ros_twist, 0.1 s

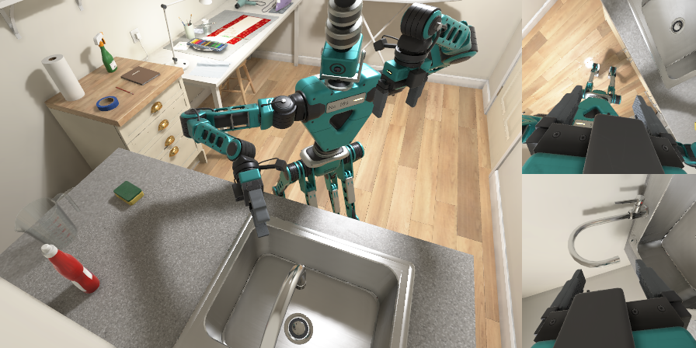R 480 -460 1178, 96 -10 -25, -25 3 -97, 94. L 346 -31 1287, 0 0 -100, 0 -100 0, 94. Camera 845 -556 1752, -66 19 -73, 35 93 -7

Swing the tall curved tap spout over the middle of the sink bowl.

finished: true
